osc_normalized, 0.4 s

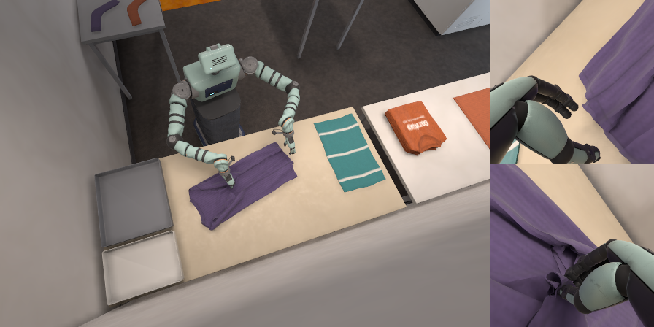R 696 -194 59, -5 0 -100, 100 0 -5, 0, tips 13 38 102, 18 48 105, 4 48 105. L 669 221 88, 0 0 -100, -100 -7 0, 48, tips 12 -9 105, 18 -69 105, 3 -69 106. Base. Camera 1051 -319 1430, -29 18 -94, 46 89 3

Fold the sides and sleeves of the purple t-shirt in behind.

[0.105, -0.063, 0.012, -0.006, -0.108, -0.073, 1.00, 0.000, 0.000, 0.000, 0.000, 0.000, 0.000, 0.000, 0.000, 0.000, 0.000, 0.000, 0.000, 0.000, 0.000, 0.000, -0.20, 0.000, 0.000, 0.000, 0.000, 0.000, 0.000, 0.000, 0.000, 0.000, 0.000, 0.000, 0.000]
